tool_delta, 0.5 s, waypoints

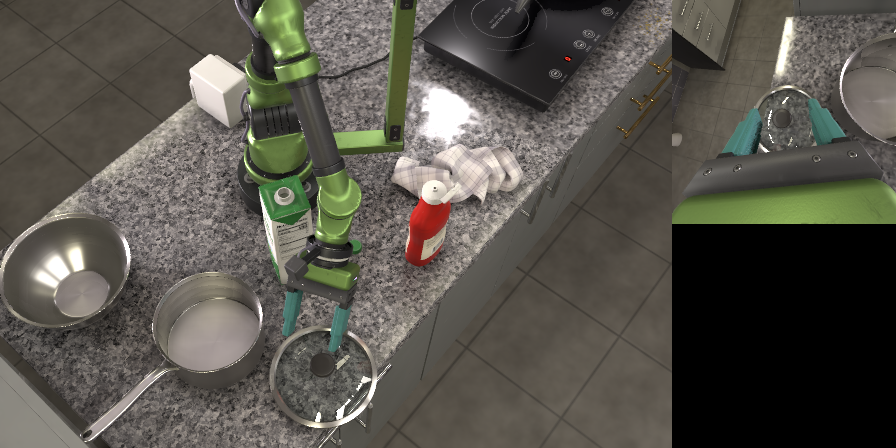R -47 1051 461, -19 75 -63, -93 7 37, 66. Camera 1187, -1 85 53, 100 1 0

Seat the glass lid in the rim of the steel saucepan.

R478482533503509485500
